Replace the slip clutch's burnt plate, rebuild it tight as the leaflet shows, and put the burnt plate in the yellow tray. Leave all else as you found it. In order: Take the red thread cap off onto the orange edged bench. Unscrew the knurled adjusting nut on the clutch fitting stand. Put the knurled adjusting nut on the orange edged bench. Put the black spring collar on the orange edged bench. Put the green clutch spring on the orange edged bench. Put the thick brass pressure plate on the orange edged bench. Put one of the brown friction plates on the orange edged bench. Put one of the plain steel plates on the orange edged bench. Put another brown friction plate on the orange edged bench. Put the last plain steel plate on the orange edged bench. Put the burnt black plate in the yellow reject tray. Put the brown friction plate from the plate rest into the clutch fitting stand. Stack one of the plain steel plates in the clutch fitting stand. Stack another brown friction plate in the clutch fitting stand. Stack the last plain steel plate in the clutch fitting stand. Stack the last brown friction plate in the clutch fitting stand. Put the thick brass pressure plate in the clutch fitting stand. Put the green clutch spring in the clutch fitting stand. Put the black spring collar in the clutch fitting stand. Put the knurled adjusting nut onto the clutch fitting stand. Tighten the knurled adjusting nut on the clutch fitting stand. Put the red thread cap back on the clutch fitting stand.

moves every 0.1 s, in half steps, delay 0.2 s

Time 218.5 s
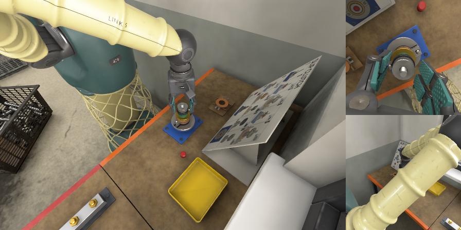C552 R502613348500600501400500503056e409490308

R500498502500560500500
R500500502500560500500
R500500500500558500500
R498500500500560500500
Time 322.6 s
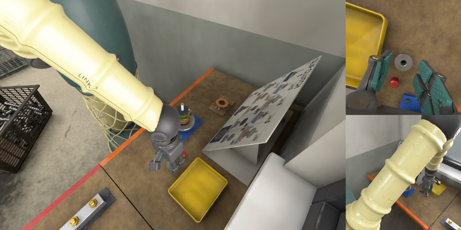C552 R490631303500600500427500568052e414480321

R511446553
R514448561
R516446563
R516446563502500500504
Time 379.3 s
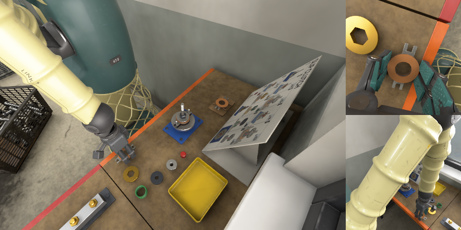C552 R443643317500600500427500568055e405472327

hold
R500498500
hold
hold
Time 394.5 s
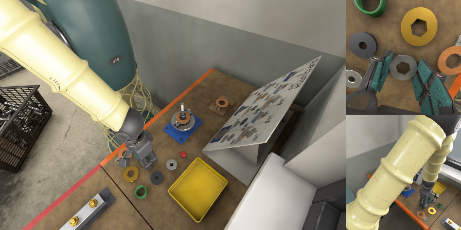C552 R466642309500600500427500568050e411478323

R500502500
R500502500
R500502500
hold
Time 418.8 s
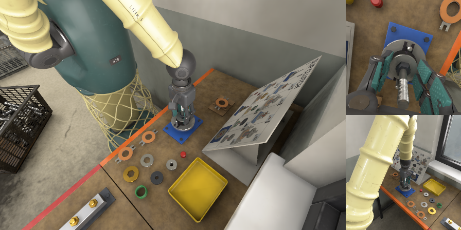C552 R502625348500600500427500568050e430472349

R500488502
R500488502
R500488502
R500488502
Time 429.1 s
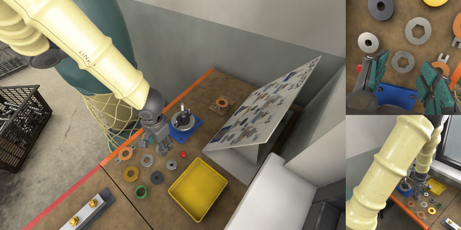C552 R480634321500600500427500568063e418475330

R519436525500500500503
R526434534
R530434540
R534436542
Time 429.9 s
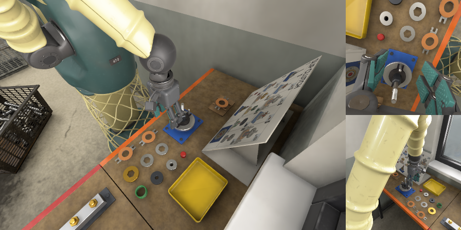C552 R490607334500600500427500568066e407463342

R541490548
R536504542502500500497
R528512532
R517520517
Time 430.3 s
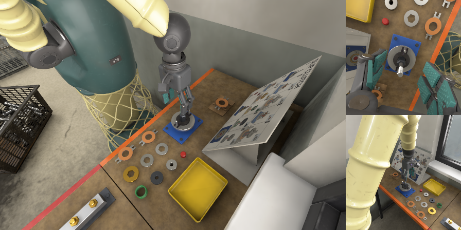C552 R499602344500600499427500568071e411462349

R506526508
R502530504
R500532502
R500534500
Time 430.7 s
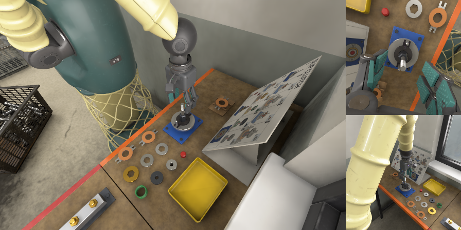C552 R502608347500600500426500568068e418465350

R500534500
R500534500
R502534500
R500534502
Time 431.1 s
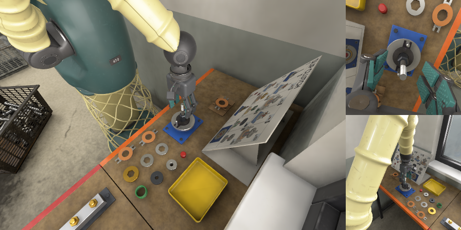C552 R502616347500600500426500568068e423468349

R500534502
R500532500
R500528500
R500522500
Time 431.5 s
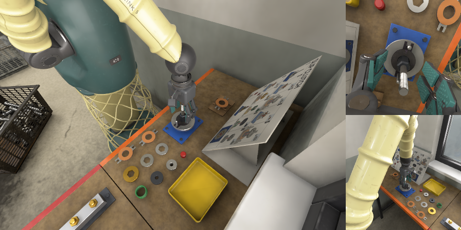C552 R502622347500600500426500568068e427470349

R500514500
hold
hold
hold
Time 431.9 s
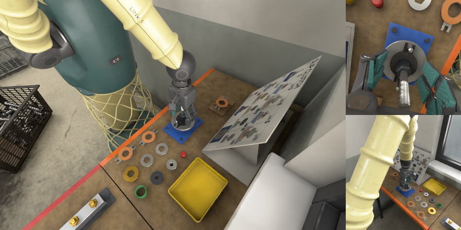C552 R502627347500600500426500568068e431472348

R500502502500500500503
R500506504500500500503
R500508504500500500495
R498508502
R498508500
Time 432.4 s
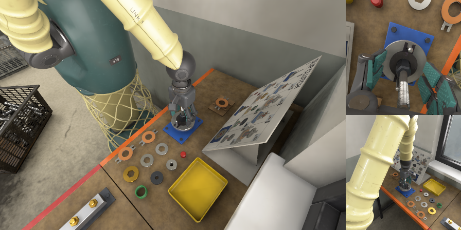C552 R502628348500600500426500568071e432473349

R500508502
R500508502
R500506500
R500504500
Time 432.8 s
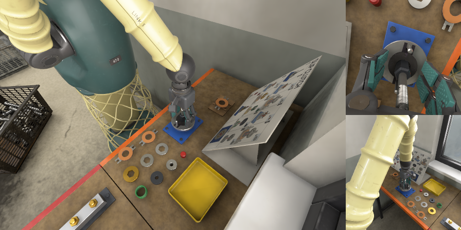C552 R502629348500600500426500568066e432473349

R500504500
hold
R500502502
R500502500
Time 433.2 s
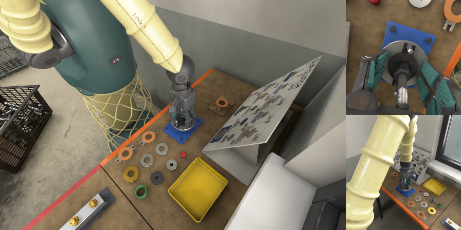C552 R502631348500600500426500568066e433474349

R500502500
R500502500
R500504500
hold
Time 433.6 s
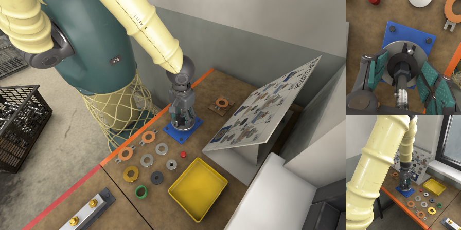C552 R502631348500600500426500568066e434474349

R500500500
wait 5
R500500500500500500494
R502500500
hold
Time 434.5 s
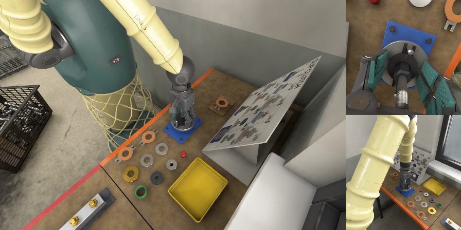C552 R502631348500600500426500568066e434474349

R502500502
R502500502500500500488
hold
R500500500
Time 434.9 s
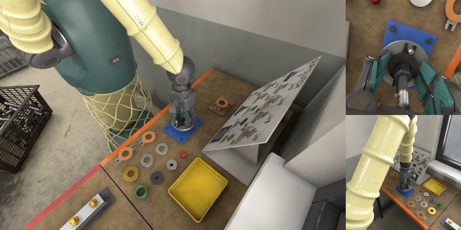C552 R502631348500600500426500568057e434474349

hold
hold
R500500500500500500504
hold
hold
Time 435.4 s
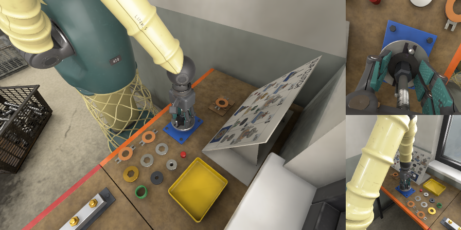C552 R502631348500600500426500568055e434474349

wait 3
R500498500
R500496500
R502492500
R502490500
R500490500
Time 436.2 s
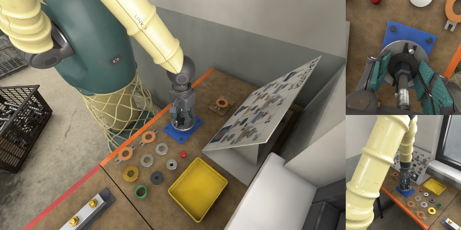C552 R502631348500600500426500568055e434474349

R500488500
R500488502
R498488502
R498488500
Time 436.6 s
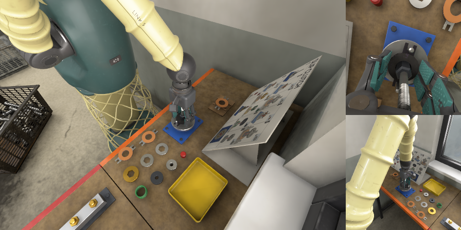C552 R503628348500600500426500568055e432473349

R500488498
R502490500
R502490500
R500488500
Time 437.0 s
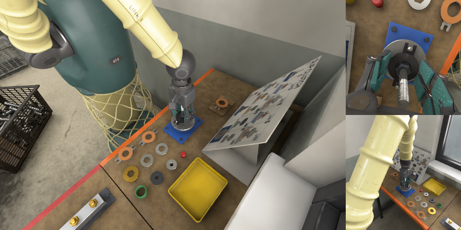C552 R503626348500600500426500568055e430472349

R500488500
R500488500
R500488500
R498488502
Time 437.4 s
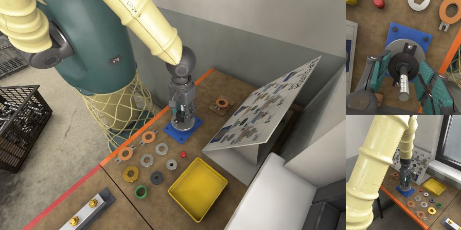C552 R503623348500600500426500568055e428471349

R498488502
R500488502
R502488502
R500488500
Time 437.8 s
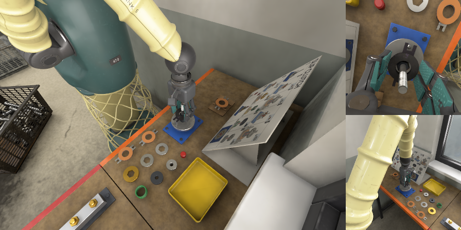C552 R502621348500600500426500568055e427469349

R498486500
R498486500
R500488500
R502490500
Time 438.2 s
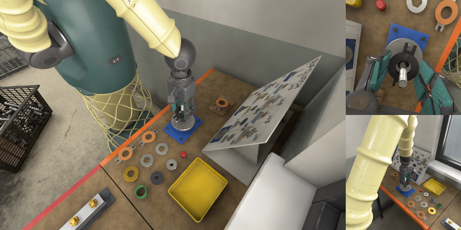C552 R502618348500600500426500568055e425469349

R502490500
R502488500
R502488502
R500488502
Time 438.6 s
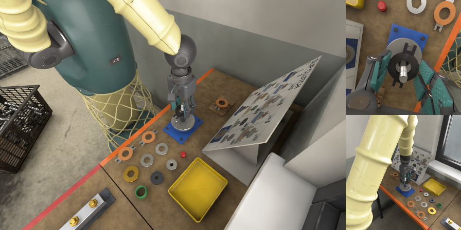C552 R502616348500600500426500568055e424468350

R500488502
R500488502
R500488500
R500488500
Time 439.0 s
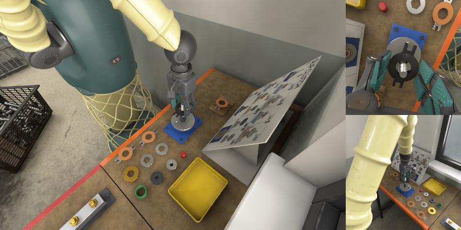C552 R503613348500600500426500568055e422467350

R500488500
R500490500
R500490502
R502490502
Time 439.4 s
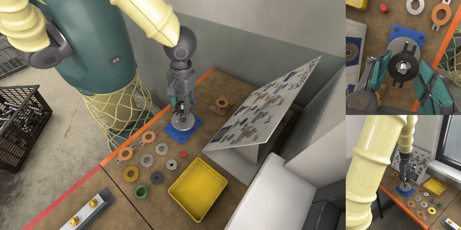C552 R503611348500600500426500568055e420466350

R502488500
R500488500
R500488500
R498488500
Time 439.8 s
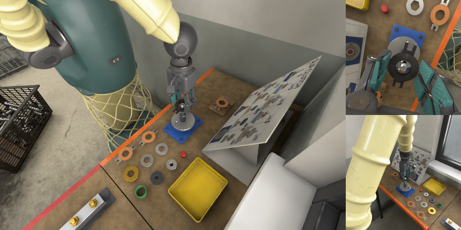C552 R503609348500600500426500568055e419465350

R498488500
R498488500
R500488500
R502488500
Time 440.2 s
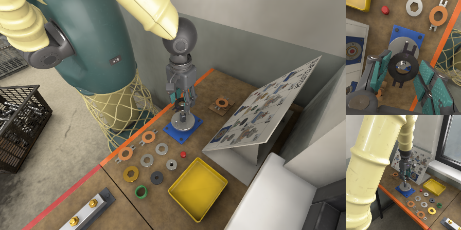C552 R502606348500600500426500568055e417464351

R502490500
hold
hold
hold
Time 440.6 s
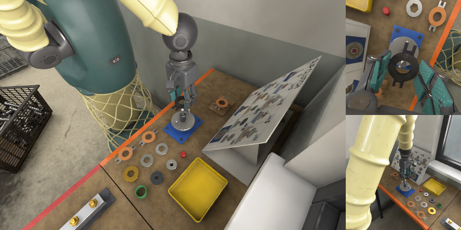C552 R503604348500600500426500568055e416463351

R498498496
R495496488
R493494476
R490494463
R491498449
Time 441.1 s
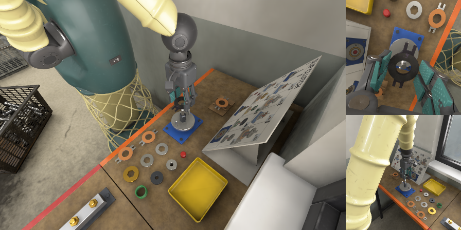C552 R502603345500600500426500568055e414463349

R490500435
R490502427
R490502423
R494508426
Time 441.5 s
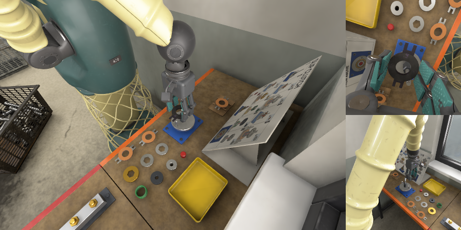C552 R500603331500600501426500568055e410465341

R502514426
R514522427
R522528427
R526532429
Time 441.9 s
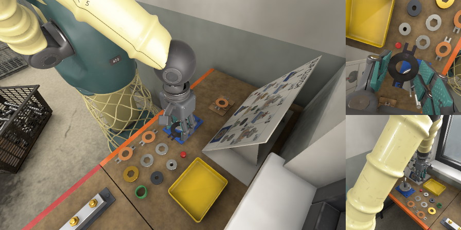C552 R500607315500600501426500568055e410471331

R526536429
R526538431
R528538430
R528538432
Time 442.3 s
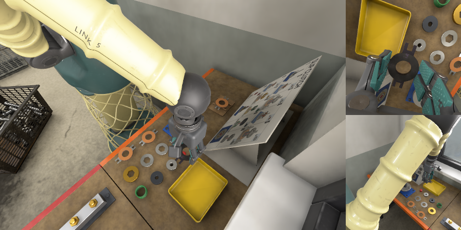C552 R506614299500600501426499568055e416480322

R526540433
R519542449
R514544467
R509542484
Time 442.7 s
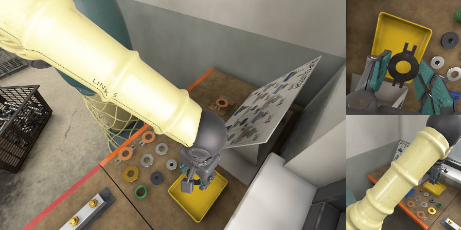C552 R511624285500600501427499568055e421491314

R506538496
R504530500
R502520502
R500508502
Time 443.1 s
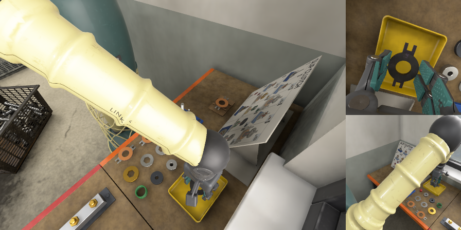C552 R512632283500600500426500568055e425497312

hold
hold
hold
hold
R502502500
